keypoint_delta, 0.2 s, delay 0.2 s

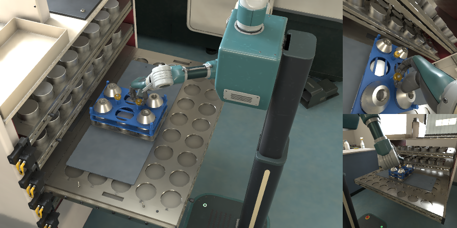R -121 1249 1241, -5 100 3, -76 -6 65, 20, tips 15 30 124, 24 65 125, 7 64 125, -10 42 56, -22 42 51. Base. Camera 1394, 1 73 68, 100 -1 0

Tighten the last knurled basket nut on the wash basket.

R494501496482499505536500506t500500500i500500500m500501500r501500500l501499501 B500500500
